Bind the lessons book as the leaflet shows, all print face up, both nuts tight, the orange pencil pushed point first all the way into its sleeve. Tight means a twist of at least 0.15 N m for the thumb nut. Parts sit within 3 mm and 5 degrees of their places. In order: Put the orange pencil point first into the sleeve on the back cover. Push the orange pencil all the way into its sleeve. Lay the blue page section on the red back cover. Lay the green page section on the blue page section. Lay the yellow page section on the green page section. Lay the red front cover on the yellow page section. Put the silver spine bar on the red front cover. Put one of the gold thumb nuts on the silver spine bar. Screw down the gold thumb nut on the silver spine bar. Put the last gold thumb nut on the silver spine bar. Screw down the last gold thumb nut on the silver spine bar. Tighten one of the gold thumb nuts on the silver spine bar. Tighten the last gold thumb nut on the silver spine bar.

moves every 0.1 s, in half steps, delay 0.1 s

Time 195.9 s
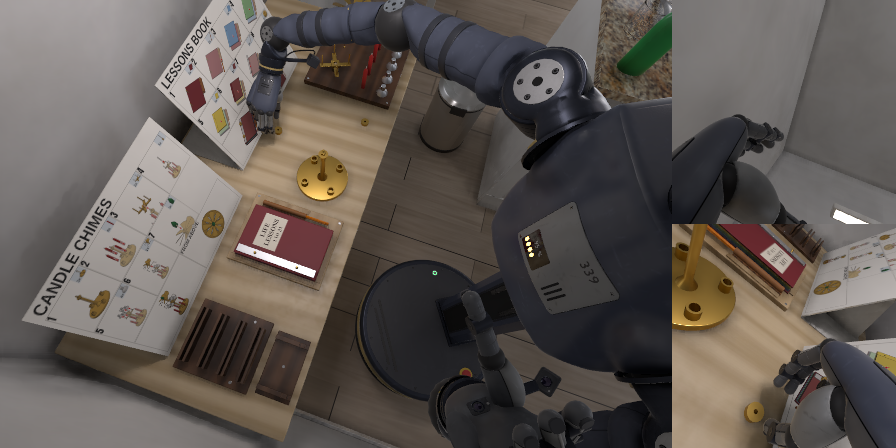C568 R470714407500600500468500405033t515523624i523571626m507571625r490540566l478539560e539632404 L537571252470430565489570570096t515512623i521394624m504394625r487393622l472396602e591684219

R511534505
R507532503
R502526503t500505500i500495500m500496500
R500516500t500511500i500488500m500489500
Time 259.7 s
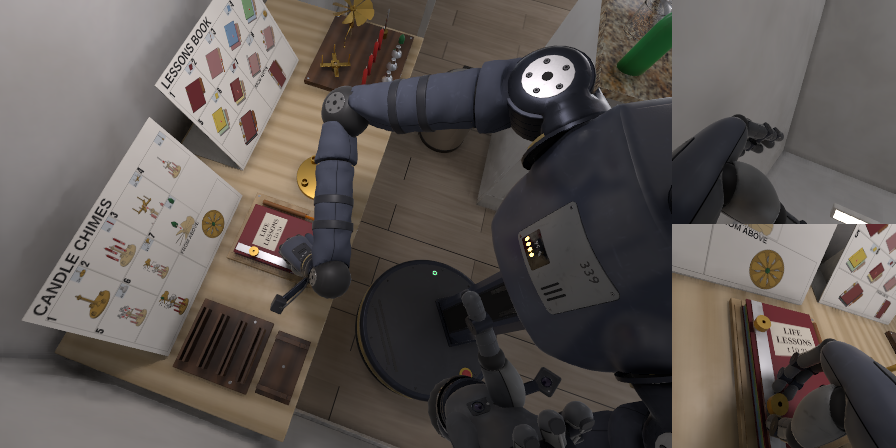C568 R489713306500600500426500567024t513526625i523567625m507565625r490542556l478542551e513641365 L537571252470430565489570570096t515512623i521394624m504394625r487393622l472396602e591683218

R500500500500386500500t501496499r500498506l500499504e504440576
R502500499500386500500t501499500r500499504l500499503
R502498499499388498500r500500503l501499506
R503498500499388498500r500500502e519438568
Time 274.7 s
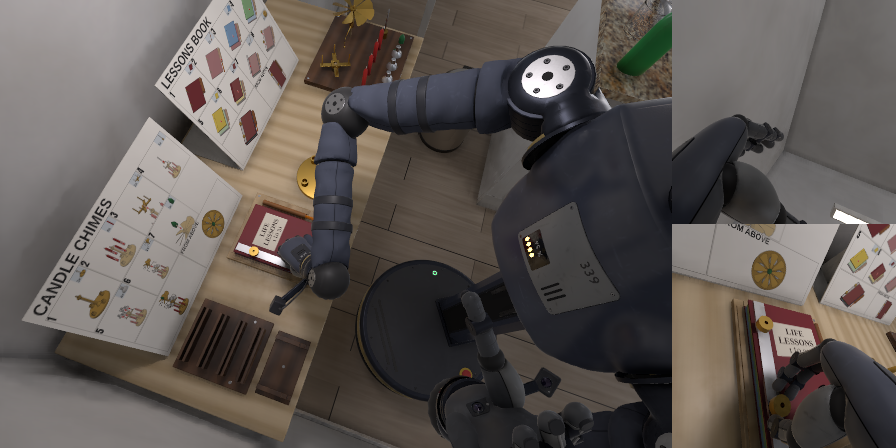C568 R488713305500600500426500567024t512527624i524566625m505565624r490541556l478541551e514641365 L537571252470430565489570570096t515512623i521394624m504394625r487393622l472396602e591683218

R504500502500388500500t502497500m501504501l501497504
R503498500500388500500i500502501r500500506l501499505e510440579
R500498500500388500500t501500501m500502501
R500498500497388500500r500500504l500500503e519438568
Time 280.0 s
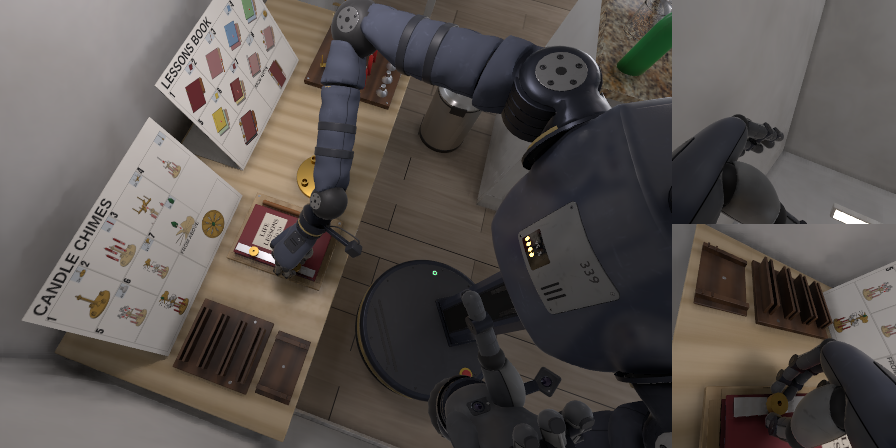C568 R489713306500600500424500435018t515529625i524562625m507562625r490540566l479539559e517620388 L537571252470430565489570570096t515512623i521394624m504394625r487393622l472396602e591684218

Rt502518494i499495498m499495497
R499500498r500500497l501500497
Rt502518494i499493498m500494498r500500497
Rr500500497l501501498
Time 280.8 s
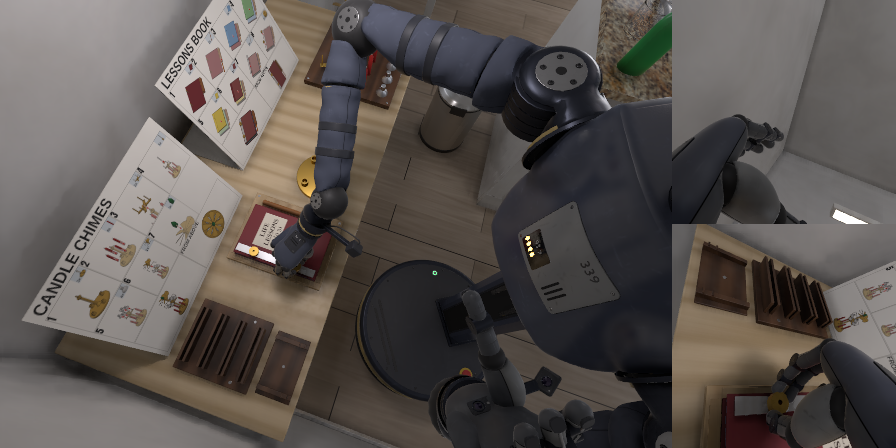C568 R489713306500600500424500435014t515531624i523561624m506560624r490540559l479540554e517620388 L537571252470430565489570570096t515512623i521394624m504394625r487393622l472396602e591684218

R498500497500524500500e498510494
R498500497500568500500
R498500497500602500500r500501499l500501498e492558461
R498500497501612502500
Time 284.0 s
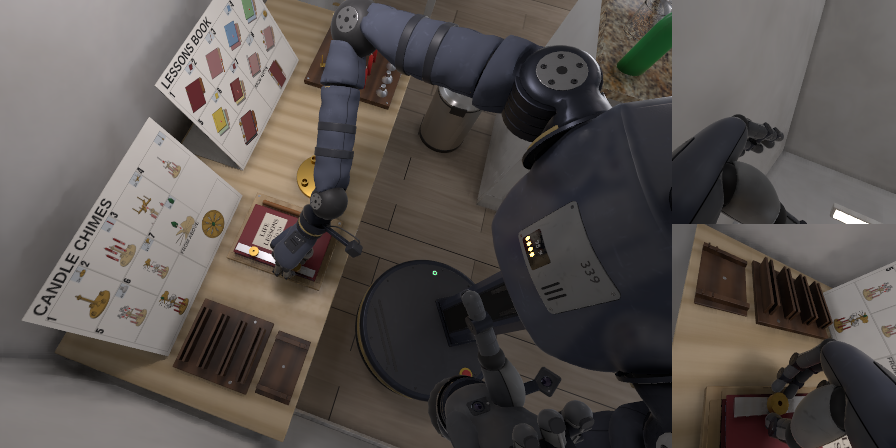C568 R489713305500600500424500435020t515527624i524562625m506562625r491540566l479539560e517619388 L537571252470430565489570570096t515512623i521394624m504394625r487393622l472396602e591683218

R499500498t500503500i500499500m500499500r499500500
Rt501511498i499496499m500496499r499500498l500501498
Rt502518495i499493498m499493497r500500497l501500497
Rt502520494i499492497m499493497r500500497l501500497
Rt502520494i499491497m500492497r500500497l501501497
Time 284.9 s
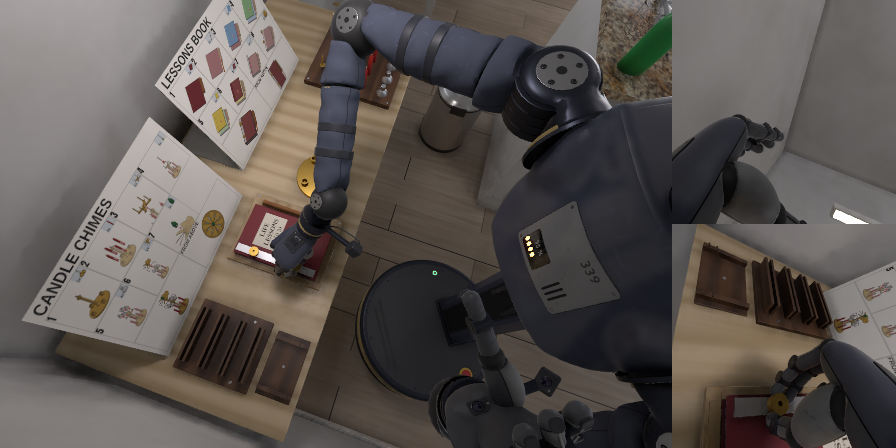C568 R489713305500600500424500435014t515529624i524559625m506559624r490540560l479539555e517619388 L537571252470430565489570570096t515512623i521394624m504394625r487393622l472396602e591683218

hold
Rr500501498l500501498
R499500498500526500500
R499500498500570500500e499542481
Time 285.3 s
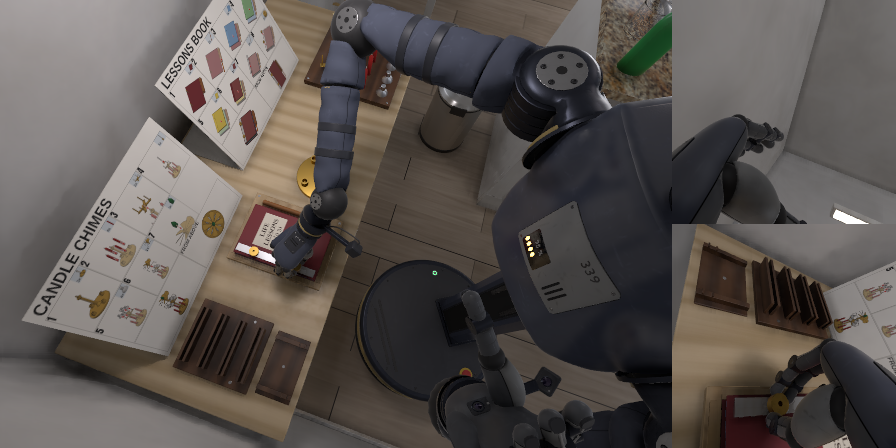C568 R489713305500600500422500437014t515529624i524559625m506559624r490541557l478540552e517621387 L537571252470430565489570570096t515512623i521394624m504394625r487393622l472396602e591683218

R499500498500600500500r500501499l500501499
R496500498500612500500e485562442
R497500500501614502500
R499500498501614502500t505520494r499502499e484560420
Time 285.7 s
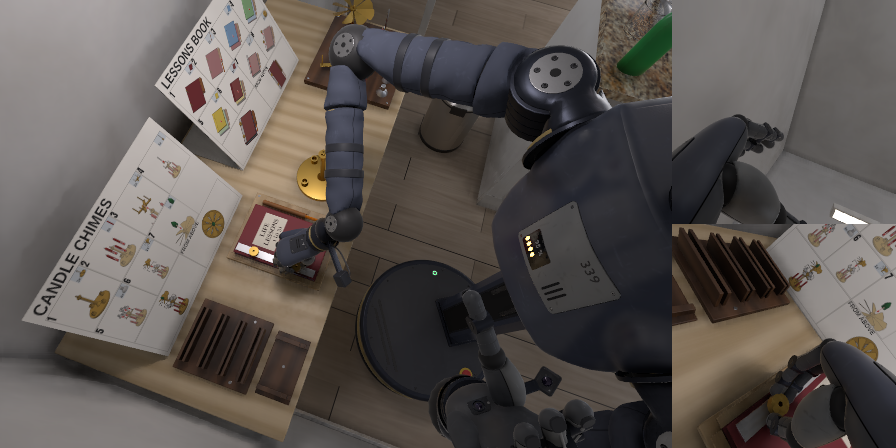C568 R489713305501600499400501504014t513529624i524558625m506559625r490542556l478541551e515633377 L537571252470430565489570570096t515512623i521394624m504394625r487393622l472396602e591683218

R499500498501614502500
R499498498503612500500e497554421
R499498498502612499500
R500498497500614500500e507544431
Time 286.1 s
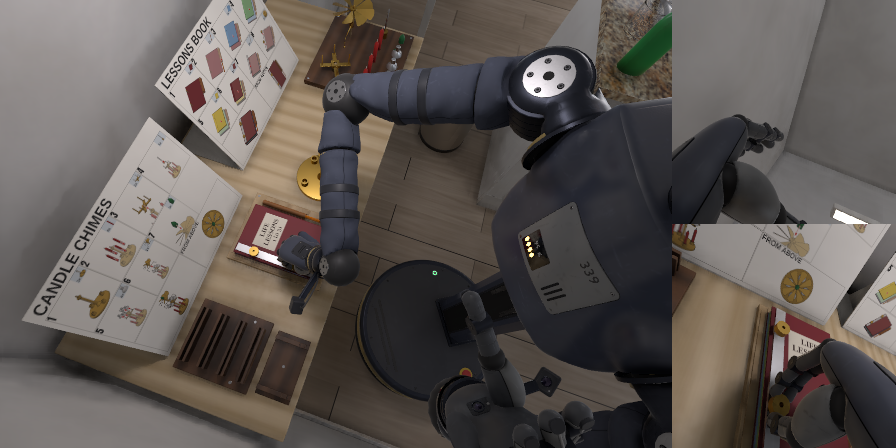C568 R489713306500600500435500576014t514530624i524558624m506560625r490543556l478542551e514645361 L537571252470430565489570570096t515512623i521394624m504394625r487393622l472396602e591683219

R500498497500588500500t502510497i499497499m500495498
R500500497502544499500t500499500i500499500m500499500
R499500498500488500500t500497500i500501500m500500499
R500500500500432500500t500496500i500502499m500502499e489470533
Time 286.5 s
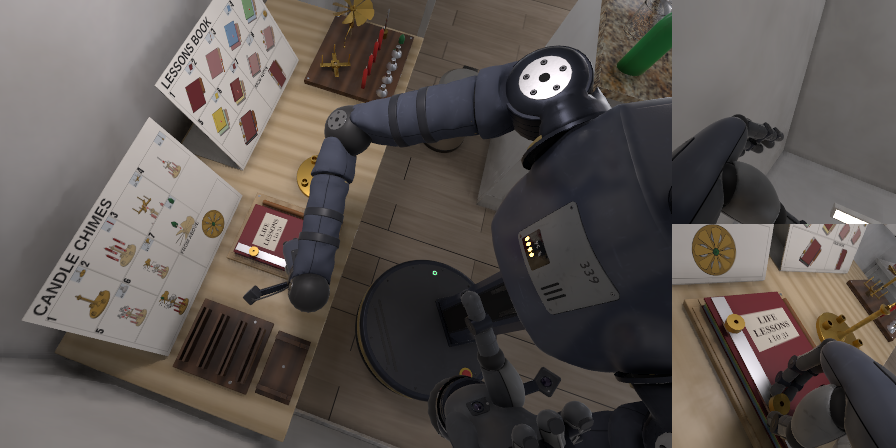C568 R489713306500600500479500598016t514530624i524559625m506562626r490543556l478542551e515649356 L537571252470430565489570570096t515512623i521394624m504394625r487393622l472396602e591683218

R500500500501398502500t500496500i500503499m500503499
R502498499500390500500t500494500i500508500m500507500r500499502l500499501
R503498500500390500500t501496500i500508501r501496504l501497503e498448573
R501500502500390500500t501498500i500506501r500499505l501498505
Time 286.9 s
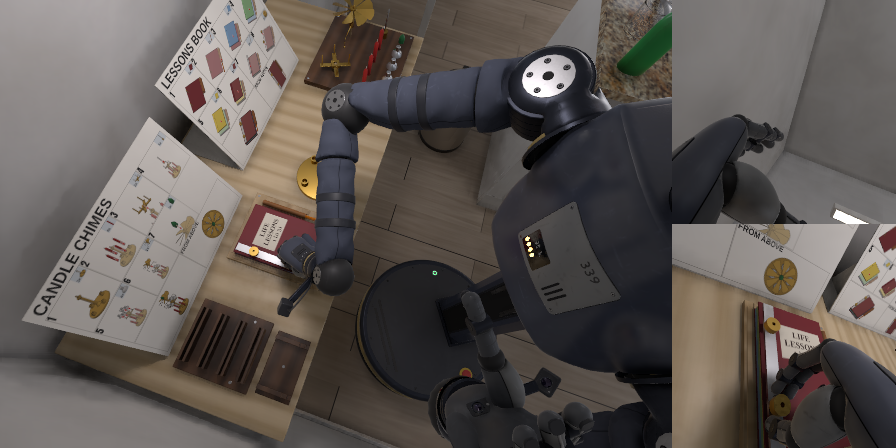C568 R489713305500600500419500559027t514524624i524565624m506567625r490543557l478541552e514639368 L537571252470430565489570570096t515512623i521394624m504394625r487393622l472396602e591683218

R500500500499388498500t501500500r500499503l501499503e510440579
R500500500499388498500i500502500r500501505l500500502
R501500502497388500500i500501500l500500502e516436567
R501502502497388500500
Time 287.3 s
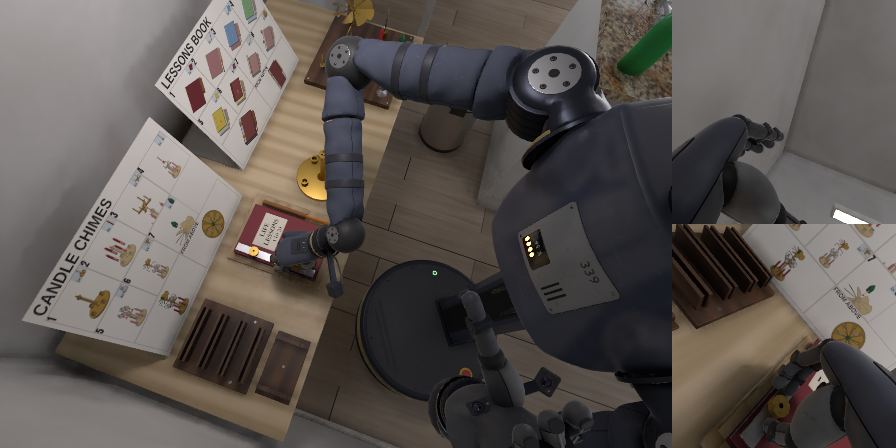C568 R489713305500600501402501480031t515523624i524569625m506570625r490541563l478539556e516626384 L537571252470430565489570570096t515512623i521394624m504394625r487393622l472396602e591683218

R500500503497414500500t500509500i500492500m500492500r500499503l501500503
R501498502497458500500t500502500i499500500m500500501r500499502
Rt501508498i499497499m500497499r500499500l500500501
Rt501515496i499493498m500493497r500500497l500501498
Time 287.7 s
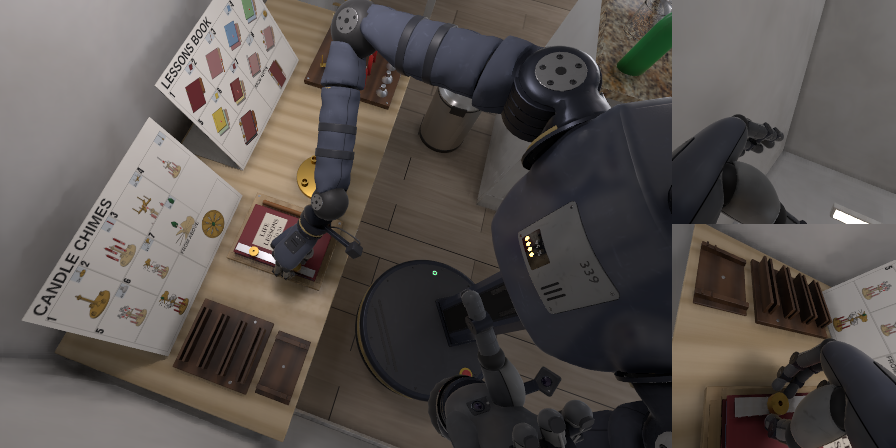C568 R489713305500600500424500435024t515528624i523567625m506566625r490540566l479539559e517620388 L537571252470430565489570570096t515512623i521394624m504394625r487393622l472396602e591684218

R500500500500502500500t502520494i499489497m500490496l501500497
Ri499492498m500492498r500500497l501501497
Rr500500497l501501498
Ri499493498r500500497l500500498
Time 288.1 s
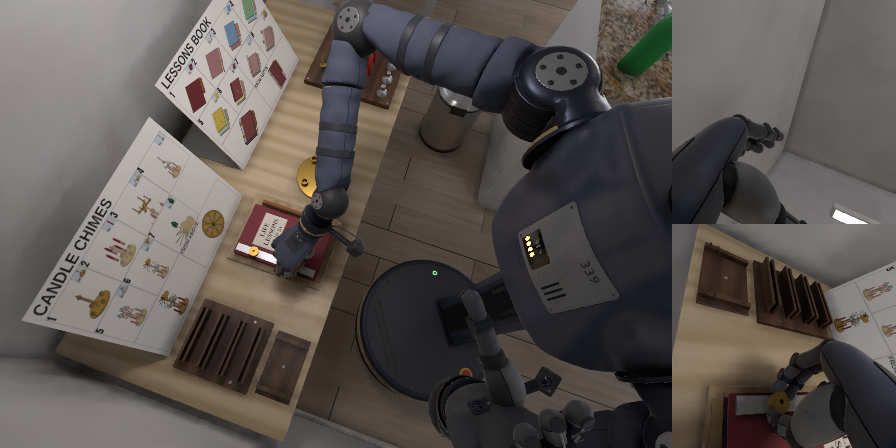C568 R489713306500600500424500435015t515532623i523563624m506562624r490540562l479540556e517620388 L537571252470430565489570570096t515512623i521394624m504394625r487393622l472396602e591684219

Rr500500497l500500498
R497498500500526500500r500500497l500500498e500514493
R497498500500570500500
R497500500500600500500r500501498l500501498e492556461
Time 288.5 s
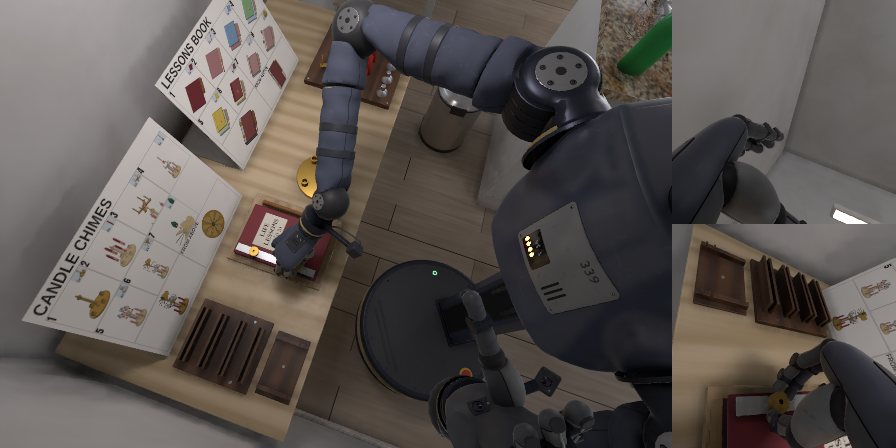C568 R489713306500600500416500446015t515532623i523562624m506562624r490540559l479540553e518624387 L537571252470430565489570570096t515512623i521394624m504394625r487393622l472396602e591683218

R497498500500612500500
R497498500501614502500e482560427
R496500501501614502500r499501499l500501499
R496498501503614500500e487554418
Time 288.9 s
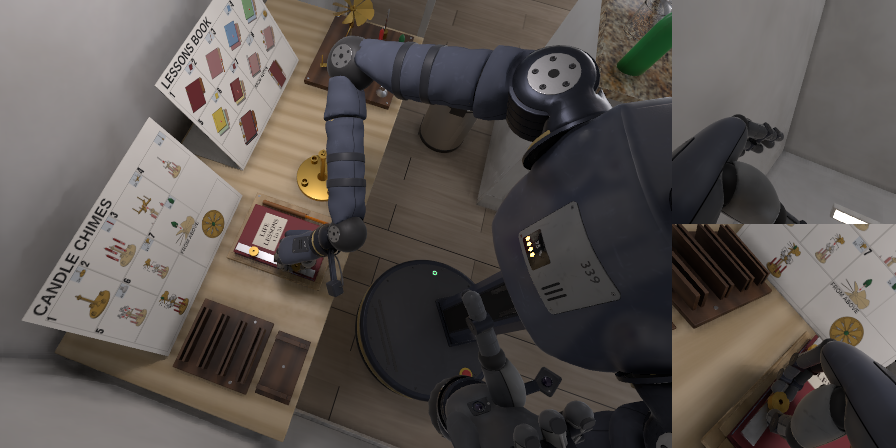C568 R490713306500600499403501524014t515532623i523562624m506561624r491541557l478541552e515636373 L537571252470430565489570570096t515512623i521394624m504394625r487393622l472396602e591683218

R496498501503614500500
R496498501503614500500r500501499
R498498501501614502500e508546433
R498498501501588502500t502509498i500497500m500497499
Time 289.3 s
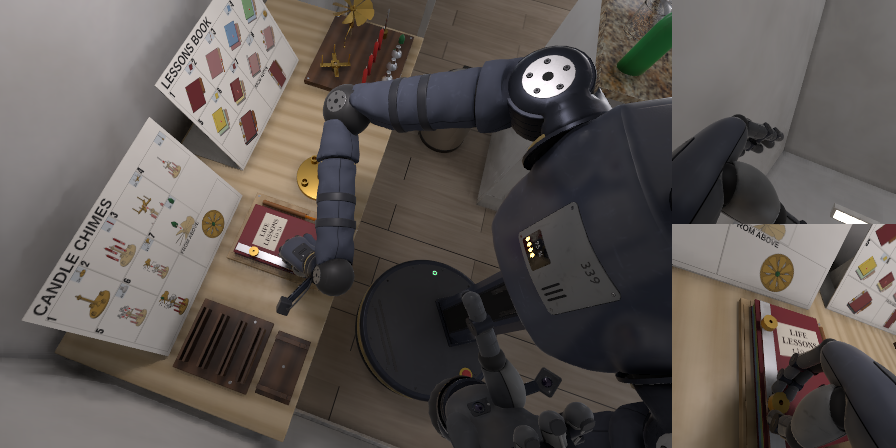C568 R489713305500600499452501588014t514532623i523562624m506561624r490542556l478542551e515647358 L537571252470430565489570570096t515512623i521394624m504394625r487393622l472396602e591683218

R498498501502544499500t501500500i500499500m500499500r500499500
R498500501502488499500t500498500i500501500m500501500e495490504
R498500501500434500500t501497500i500503500m500503500
R498500501500400500500t500497500i500504500m500504500e488456555
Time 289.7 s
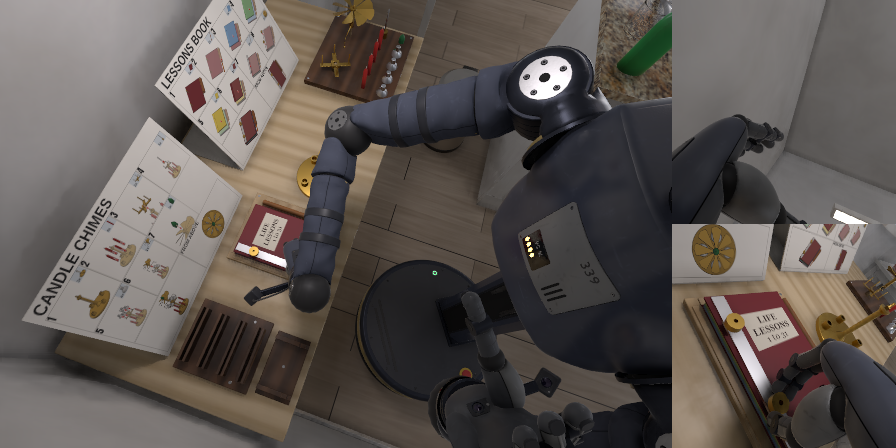C568 R489713305500600500467500594018t514530624i524563625m506563624r490541556l478542551e514646358 L537571252470430565489570570096t515512623i521394624m504394625r487393622l472396602e591683218

R501500502500390500500t500497500i500503500
R501498502500390500500i500501500m500502500e497446574
R501500502500390500500
R500500500500388500500t500498500i500501500m500502500r500499502l500499503e510440579
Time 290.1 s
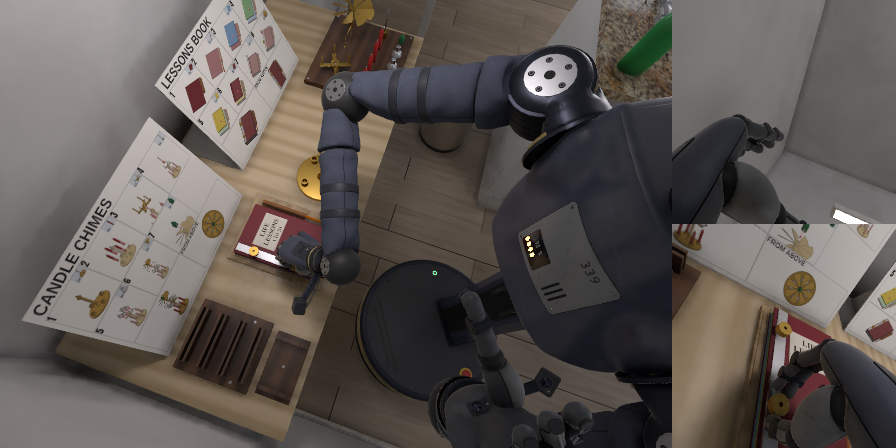C568 R489713306500600501409500541024t514527624i524566625m506566624r490541556l478542551e514635373 L537571252470430565489570570096t515512623i521394624m504394625r487393622l472396602e591684218

R500500500497388500500i500502500m500503500r500499506
R500498500497388500500i500503501r500500504l501497504e518438566
R500500500499388498500t501499501m500502501r500500503l501499505
R498498501497414500500t501499501r500500502l500500503
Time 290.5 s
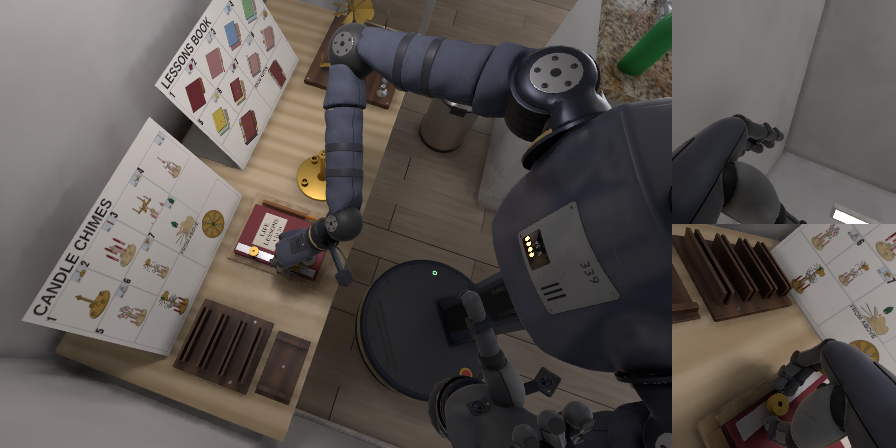C568 R489713306500600501409500460029t514525624i524569625m506569625r490541561l479539555e517622386 L537571252470430565489570570096t515512623i521394624m504394625r487393622l472396602e591683218

R498498501497458500500l500500503
Rr500500502
Rr500500502
Rt500509500i500491500m500491500r500500503l500500502
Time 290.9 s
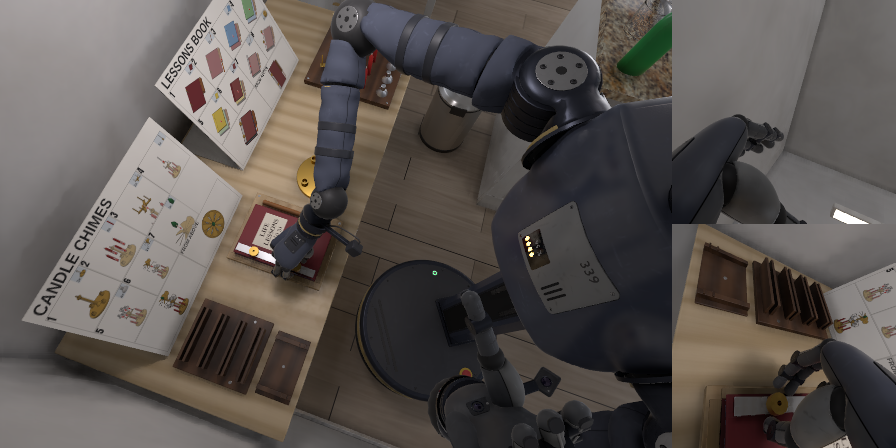C568 R489713306500600500424500435030t515524625i524569626m506570625r490540563l478539558e517619388 L537571252470430565489570570096t515512623i521394624m504394625r487393622l472396602e591683218

Rt500503499i500498499m500499499
Rt500510498i499495499m500495499r499500500l501500499
Rt500500499i500494500m500495500r500500501l501500500
Rt500498500i500497500m500496500
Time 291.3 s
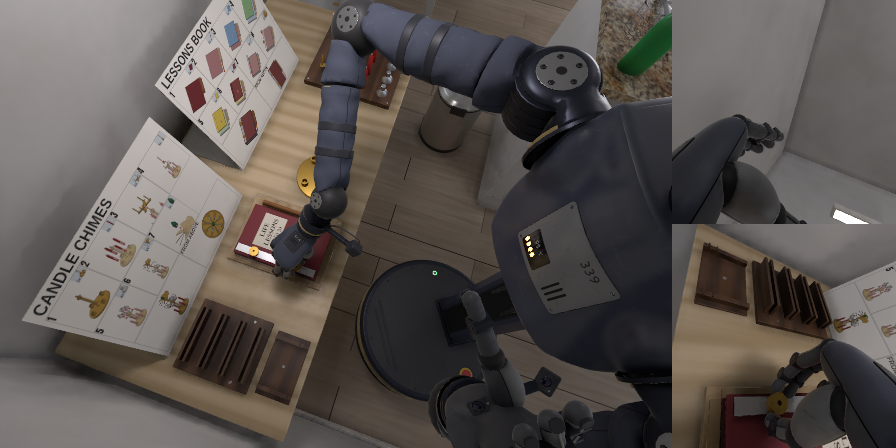C568 R489713306500600500424500435020t515529624i523564625m506565625r490540565l479539559e517619388 L537571252470430565489570570096t515512623i521394624m504394625r487393622l472396602e591683218

Ri500496500m500496500
Rt500504499m500499499
R502500499t501510498i499496499m500497499r500500497l500500498
hold
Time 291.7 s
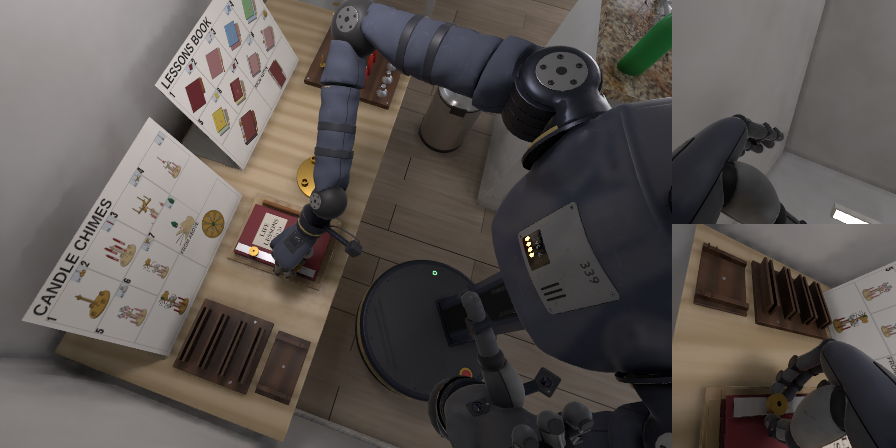C568 R489713306500600500424500435017t515529624i523561626m506561625r490540566l479539559e517619388 L537571252470430565489570570096t515512623i521394624m504394625r487393622l472396602e591683218

Ri499496499m500497499r500500497l501500497
Rt500510498i500494498m500495498r500500497l501500497
Rt500511497i499493498m499494498r500500497
R500500500t501513497r500500497l500500498
Rt501514496i499493497m499493497r500500497l500500498
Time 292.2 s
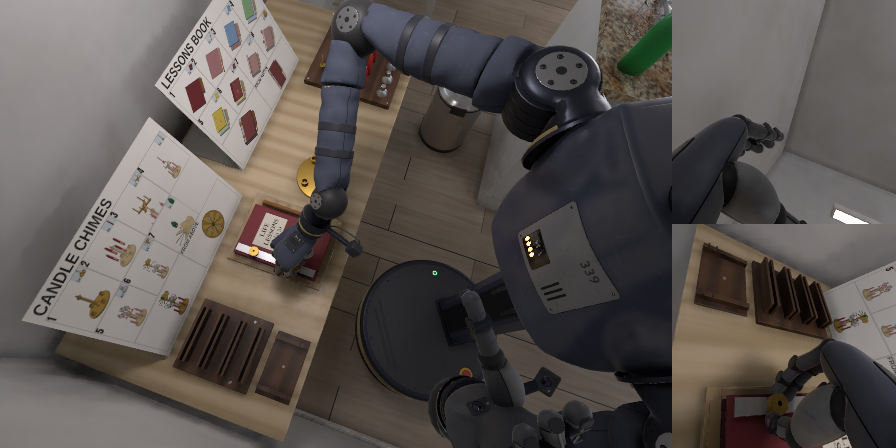C568 R489713305500600500424500435015t515530624i523560625m506560625r490540561l479539555e517619388 L537571252470430565489570570096t515512623i521394624m504394625r487393622l472396602e591683218

Ri499492497l500500498
Rt501514496r500501497l500501498
Rm500494498l500501498
R500500500500526500500e498510494
R500500500500570500500r499501499l500501499
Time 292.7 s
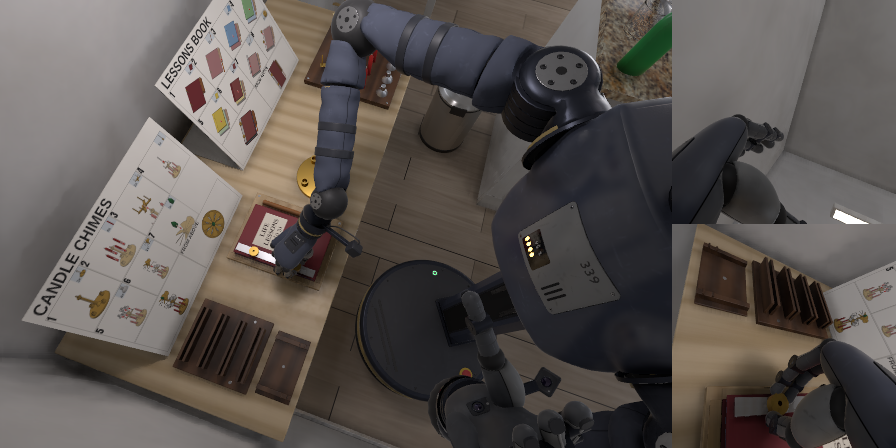C568 R489713306500600500422500437014t515530624i524560625m506560625r491541557l479540552e517620387 L537571252470430565489570570096t515512623i521394624m504394625r487393622l472396602e591683218

R499500498500600500500e493560463
R499500498501610502500t502516495m500494497r499501499l500501499
R497500500501612502500t503518494i498491497m500493496r500502499e482560427
R497500500500612500500t504519494m500492496
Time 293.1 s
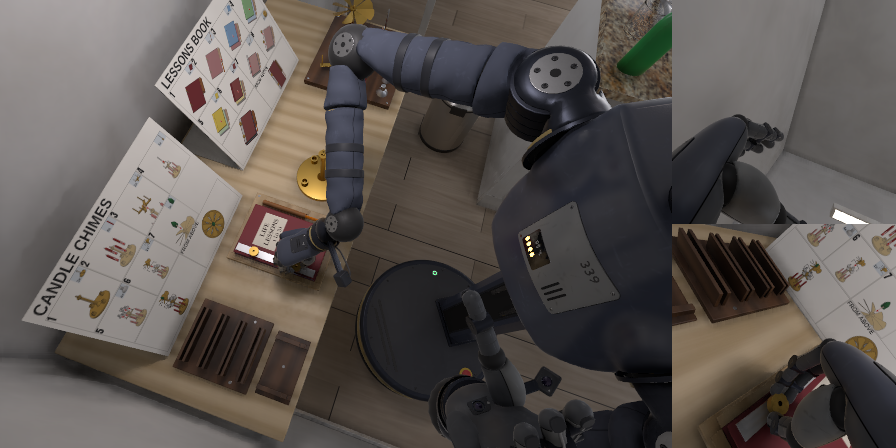C568 R489713306500600500400500504013t513531624i524559625m506559625r490542556l478541551e515633377 L537571252470430565489570570096t515512623i521394624m504394625r487393622l472396602e591684219

R497500500502612499500i498491497e490556418
R500500500503614500500t505519494m500493497
R500500500503614500500e502550424
R500500500500612500500
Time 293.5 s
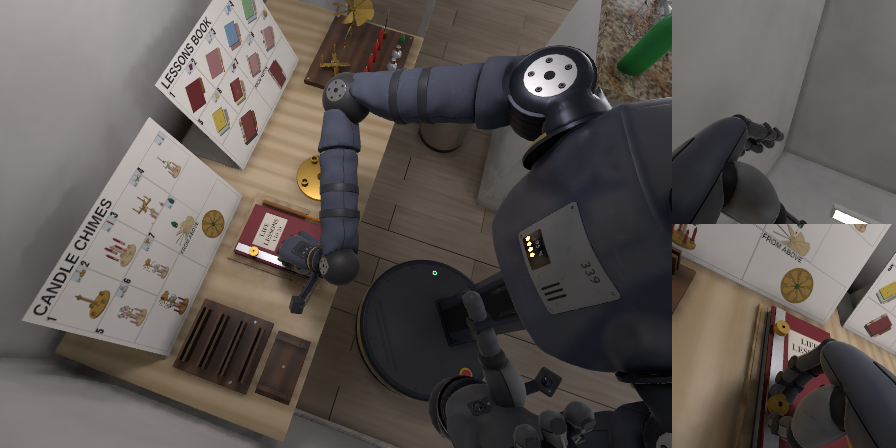C568 R489713306500600500436500577013t513531624i524559625m506559624r490543556l478542551e514645361 L537571252470430565489570570096t515512623i521394624m504394625r487393622l472396602e591683218

R500500500500588500500t502510498i499495499m500496499
R500500500502544499500t500499500i500499500m500499500
R500500500502486499500t500498500i500501500m500501500
R499500498500432500500t500497500i500503500m500503500e489470533
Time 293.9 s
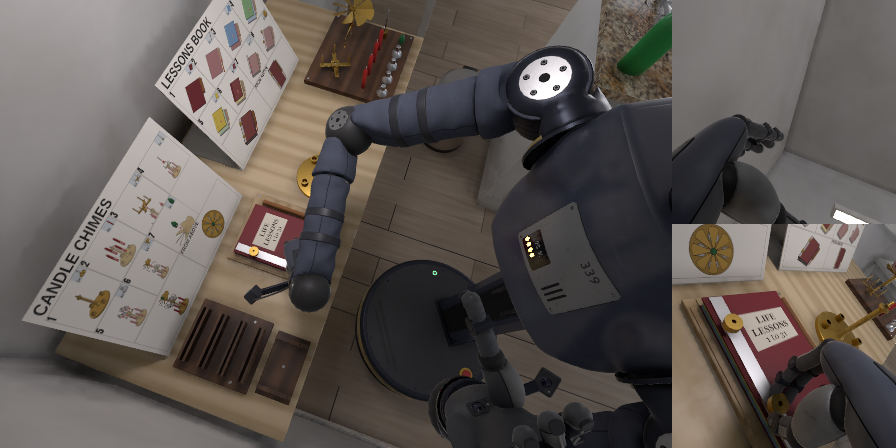C568 R489713306500600500479500598015t513529624i524559625m506560625r490543556l478542551e516649356 L537571252470430565489570570096t515512623i521394624m504394625r487393622l472396602e591683218

R499500498498400501500t500497500i500504500m500504500
R500500500500388500500t500494500i500508500m500507500r500499502l500499501e491448566
R501500502500388500500t501495500m500507500r500497503l501497503
R500500500500388500500t502498500i500506500r500499505l501498505e504444576
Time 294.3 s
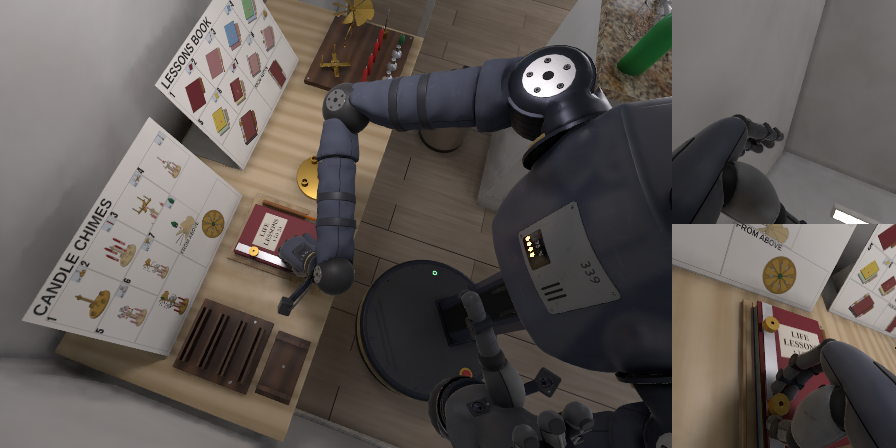C568 R489713306500600500419500558026t513524624i524566625m506566625r490542557l478541551e514639369 L537571252470430565489570570096t515512623i521394624m504394625r487393622l472396602e591683218

R500500500500388500500m501502500r500499503
R502500499499390498500r500500502l500500502e515438575
R503500500499390498500r500499505l500500502
R501498502497388500500e513434552
